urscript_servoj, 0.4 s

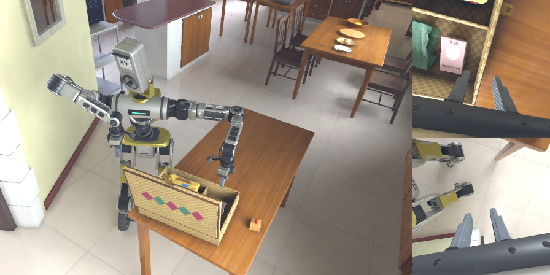R joints 140 24 -123 137 -61 55 0, 255 -87 200, 0 0 -100, 100 0 0, 32. L joints 73 90 -77 105 -91 86 -98, 351 465 131, 0 0 -100, -92 38 0, 40. Torso joints 386. Base. Camera 1525 288 1287, -80 4 -60, 0 100 8
servoj([2.4365, 0.4261, -2.1442, 2.3981, -1.0566, 0.9643, 0.0077]) # right
rq_move(182) # right
servoj([1.2817, 1.5786, -1.3504, 1.8400, -1.5889, 1.5006, -1.7036]) # left
rq_move(161) # left
set_torso([0.386])
set_base([0.000, 0.000, 0.0000])

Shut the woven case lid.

servoj([1.2278, 1.5615, -1.3879, 1.8282, -1.6163, 1.4161, -1.6945]) # left
